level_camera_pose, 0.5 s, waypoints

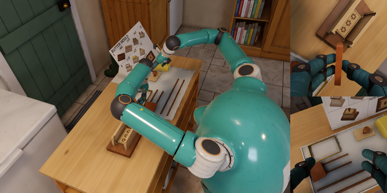R 4 798 1068, -37 86 35, 69 0 72, 81, tips 0 -50 146, 12 48 146, -12 48 147. L -117 853 844, -30 95 -7, -92 -31 -23, 3, tips 0 11 145, 12 -10 147, -12 -10 147. Base. Camera 1855, -5 69 72, 100 7 0
R501700517463586535569500572081t500500500i500500500m500500500 L471713461470595493408469477003t500500500i500500500m500500500 B500500500

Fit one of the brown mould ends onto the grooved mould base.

R501700517463586535569500572082 L466714455494599489428488431000t500473484i500522489m500522489
